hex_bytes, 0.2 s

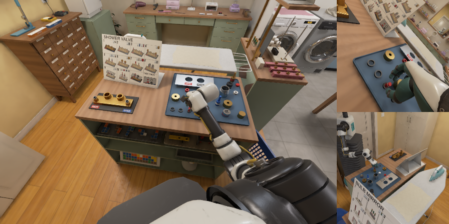R 125 590 523, 0 100 -1, -27 1 96, 28, tips 15 25 124, 23 68 125, 6 68 125, -10 40 66, -22 39 60. Base. Head -25 50. Camera 643, 0 77 63, 100 0 0

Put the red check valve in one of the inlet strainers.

80980284F800800800B41800800800800800800800800800800800800800800800800800800800800
